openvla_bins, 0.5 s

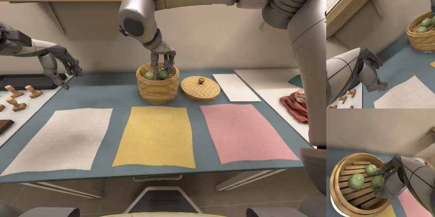R -3 -156 481, 0 69 72, 67 -53 51, 41, tips 14 21 134, 26 78 136, 7 78 135, -12 47 60. L -317 -103 378, 0 62 79, 0 79 -62, 55, tips 13 -15 134, 24 -86 136, 7 -86 135, -11 -87 131. Base. Head 0 46. Camera 1154, 0 -69 -72

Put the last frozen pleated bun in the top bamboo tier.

128 140 137 128 128 128 64 128 128 128 128 128 128 128 128 128 128 128 128 128 128 128 128 128 128 135 128 128 128 128 128 128 128 128 128 128 128 128 128 128 128 128 128
